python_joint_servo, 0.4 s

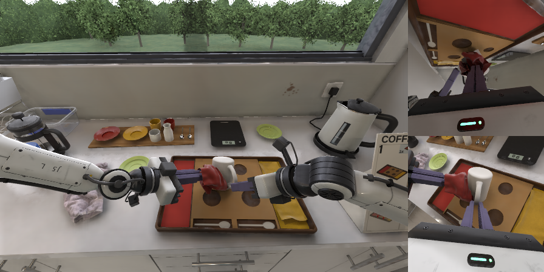R joints 40 59 -53 133 53 -63 50, 438 -125 95, 46 44 -77, 35 -89 -30, 14. L joints 106 32 -139 116 -41 -20 -43, 477 -19 107, 41 -77 -48, 88 48 -1, 2. Torso joints 401. Base. Head -3 39. Camera 156 -4 531, 78 -4 -63, -5 -100 0
right.servo_j([0.704, 1.027, -0.925, 2.319, 0.928, -1.094, 0.878])
right.gripper.move(0.014)
left.servo_j([1.843, 0.567, -2.421, 2.028, -0.717, -0.342, -0.756])
left.gripper.move(0.002)
torso.move(0.401)
base.move(0.000, 0.000, 0.000)
head.move(-0.053, 0.680)

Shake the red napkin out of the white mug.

right.servo_j([0.736, 1.003, -0.989, 2.345, 0.810, -1.202, 0.804])
right.gripper.move(0.000)
left.servo_j([1.873, 0.462, -2.461, 2.043, -0.528, -0.380, -0.855])
left.gripper.move(0.000)
torso.move(0.399)
